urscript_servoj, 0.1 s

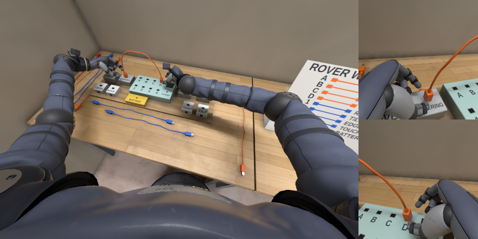R joints 69 15 -88 89 13 -50 124, 627 119 845, 25 67 -69, 97 -22 14, 17, tips 15 24 125, 15 69 126, 6 43 74, -10 40 66, -21 39 59. L joints 49 37 -6 43 87 -76 -22, 664 378 843, -2 -72 -69, -98 15 -13, 16, tips 15 -25 124, 15 -69 125, 6 -43 74, -10 -40 65, -22 -39 59. Torso joints 603. Base. Camera 118 6 1299, 51 4 -86, 8 -100 0
servoj([1.1960, 0.2642, -1.5372, 1.5470, 0.2285, -0.8765, 2.1564]) # right
rq_move(210) # right
set_thumb([0.015, 0.024, 0.125]) # right
set_index([0.015, 0.069, 0.126]) # right
set_middle([0.006, 0.043, 0.074]) # right
set_ring([-0.010, 0.040, 0.066]) # right
set_little([-0.021, 0.039, 0.059]) # right
servoj([0.8500, 0.6376, -0.1124, 0.7546, 1.5270, -1.3319, -0.3916]) # left
rq_move(211) # left
set_thumb([0.015, -0.025, 0.124]) # left
set_index([0.015, -0.069, 0.125]) # left
set_middle([0.006, -0.043, 0.074]) # left
set_ring([-0.010, -0.040, 0.065]) # left
set_little([-0.022, -0.039, 0.059]) # left
set_torso([0.603])
set_base([0.000, 0.000, 0.0000])

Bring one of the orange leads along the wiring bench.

servoj([1.1732, 0.3027, -1.5719, 1.7052, 0.0559, -1.0015, 2.2180]) # right
rq_move(209) # right
set_index([0.015, 0.070, 0.126]) # right
set_little([-0.021, 0.040, 0.059]) # right
servoj([0.6821, 0.6911, 0.0000, 0.9345, 1.6152, -1.3058, -0.4296]) # left
rq_move(210) # left
set_thumb([0.016, -0.024, 0.124]) # left
set_ring([-0.010, -0.040, 0.066]) # left
set_little([-0.021, -0.039, 0.059]) # left
set_torso([0.602])
